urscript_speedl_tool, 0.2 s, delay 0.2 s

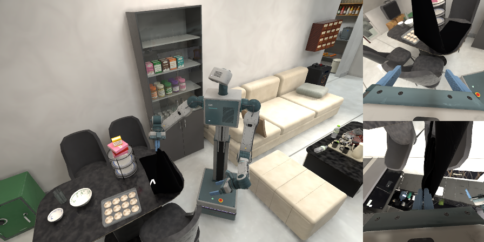R -233 849 952, -1 68 -74, 89 34 30, 3. L 140 1063 775, -79 56 23, 45 29 85, 110. Camera 2162, -4 55 83, 100 8 0

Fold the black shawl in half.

speedl(in_tool([0.146, 0.022, 0.052, -0.09, 0.24, -0.02]), a=5) # right
rq_move(254) # right
speedl(in_tool([0.000, 0.000, 0.000, 0.00, 0.00, 0.00]), a=5) # left
rq_move(0) # left
